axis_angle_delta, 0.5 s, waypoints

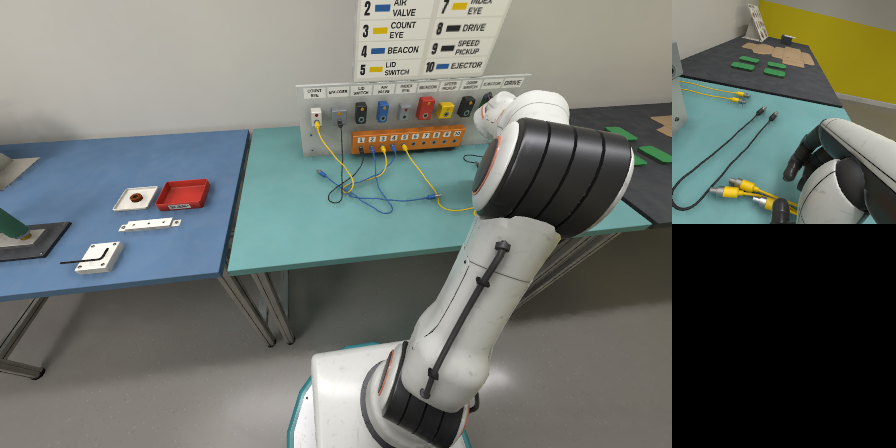R 599 -458 895, 37 -9 -93, -25 -97 0, 12, tips 24 43 155, 25 91 156, 9 62 105, -14 57 94, -30 55 84. Base. Head -8 49. Camera 19 144 1386, 65 -9 -75, -14 -99 0

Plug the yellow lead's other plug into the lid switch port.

position: 1.0 -0.2 -3.8; rotation: -0.05 0.20 0.98 2.7; gripper: 1.2; thumb: 0.0 0.0 0.0; index: 0.0 0.0 0.0; middle: 0.0 0.0 0.0; ring: 0.0 -0.1 0.0; little: 0.0 0.0 0.0
base: 0.0 0.0 0.0
head: 0.1 0.0
